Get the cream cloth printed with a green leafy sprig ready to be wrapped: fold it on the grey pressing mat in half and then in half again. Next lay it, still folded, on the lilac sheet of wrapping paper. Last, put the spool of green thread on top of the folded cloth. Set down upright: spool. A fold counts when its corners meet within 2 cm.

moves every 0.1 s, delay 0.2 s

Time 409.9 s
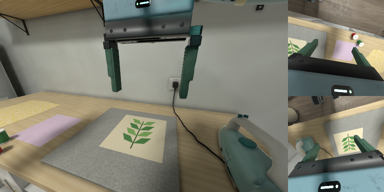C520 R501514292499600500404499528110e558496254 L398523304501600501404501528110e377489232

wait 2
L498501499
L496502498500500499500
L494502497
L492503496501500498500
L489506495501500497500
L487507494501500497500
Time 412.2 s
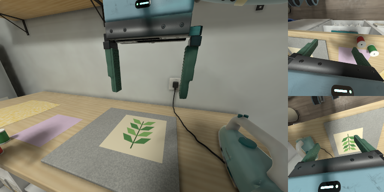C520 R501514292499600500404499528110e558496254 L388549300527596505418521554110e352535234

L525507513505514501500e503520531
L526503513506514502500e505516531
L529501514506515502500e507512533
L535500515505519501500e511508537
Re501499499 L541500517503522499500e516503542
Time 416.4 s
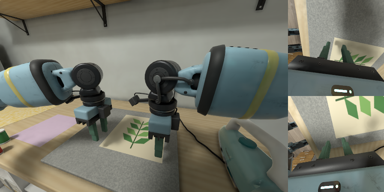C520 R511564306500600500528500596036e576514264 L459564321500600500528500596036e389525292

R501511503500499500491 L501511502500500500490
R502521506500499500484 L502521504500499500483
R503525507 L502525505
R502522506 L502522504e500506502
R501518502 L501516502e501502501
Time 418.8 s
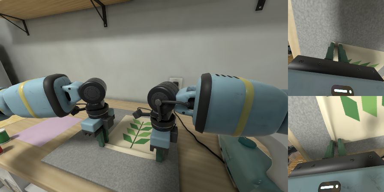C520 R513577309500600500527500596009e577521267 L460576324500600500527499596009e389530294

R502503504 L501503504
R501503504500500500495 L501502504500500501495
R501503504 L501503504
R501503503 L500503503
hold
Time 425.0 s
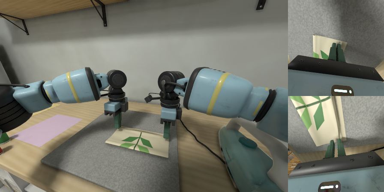C520 R522574325500600500527500596010e573524269 L469572339500600499526501596003e403528301

R501508501 L500508501
L500502500
hold
hold
hold
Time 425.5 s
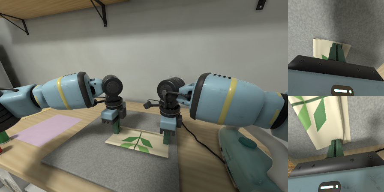C520 R522577325500600501527499596003e574525268 L469576338500600501527499596003e402530301

R499500500
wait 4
R500501500 L500501500
R500502500
L500502500
R500503500
hold
hold
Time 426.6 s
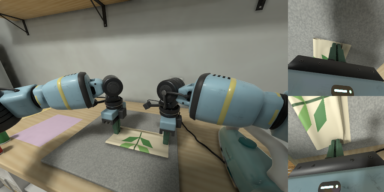C520 R521577325500600501527499596003e574525269 L469576338500600501527499596003e402530301

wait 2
R500502500
R501502501500500500512 L500502501500500500512
R501502504 L501502503
R502502506500500500517 L502501505500500500516
R502502507 L502502507
R502502506500500500512 L501502507500500500511
R502502507 L502502507
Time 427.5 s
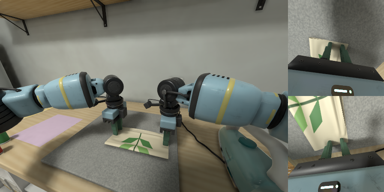C520 R522577327500600501527499596027e573526269 L470576340500600501527499596027e403530301

R501502507500500499512 L502502507500500500512
R502502508 L502502508
R501502505 L501502506
R502502503500500500500
R501502502
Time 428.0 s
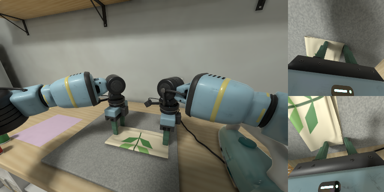C520 R523577330500600501527499596051e571527270 L470576344500600500527500596050e406530302

hold
hold
R501489501 L500489501
R502477500 L500478501500497500493
R506470493 L500478497500482500500
R511468485 L499486494500467500493e498490496
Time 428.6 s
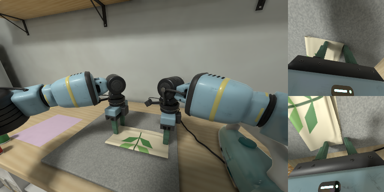C520 R523574330500600501527499596050e570524269 L470572344500600500526499597050e406528302

R517463481 L498492494500460500500e497491496
R520458477 L498495495500459500495e497492496
R523457472 L499497496500458500500e497493496
R525460469499500500503 L499498496501459500494e497495497
R529466465 L499498496501458500500e497495497
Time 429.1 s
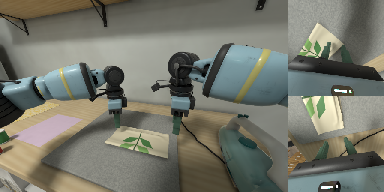C520 R531554321500600501527499596050e581514261 L470566341500600500463500593032e405524300

R532473463499500500505 L499498495500458500500e498494497
R534476461 L498495494500459500500e497493496
R534478460 L497494493500462500500e495493495
R532480461 L498495495500476499500
R529482465499500500504 L500498498500491500500
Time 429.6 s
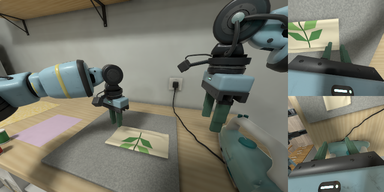C520 R548537301500600501527499596056e600507246 L469565338500600500408500540026e404520298

R524486472
R517490480 L500501501
R508494490
R503498497
hold
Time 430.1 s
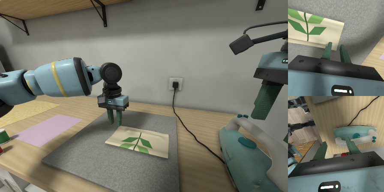C520 R560529286500600501527499596060e610507236 L469564338500600500404500526026e404520298

L500500500
hold
hold
L499510499500500498497
L498521498500500497500
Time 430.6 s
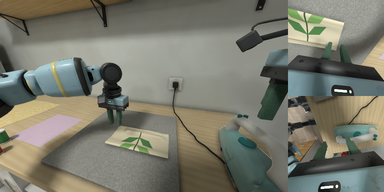C520 R561529286500600500527500596060e610507236 L469564338500600500404500526026e404520298

L497524498499500498500
L498520499499500498500
L499516499
L500511499
L500505500
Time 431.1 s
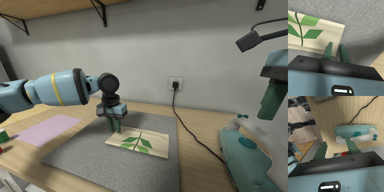C520 R561529286500600500527500596060e610507236 L468575337504600499404504526023e399526298

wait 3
L500501500
L500503500
L500505500
L500500500
hold
hold
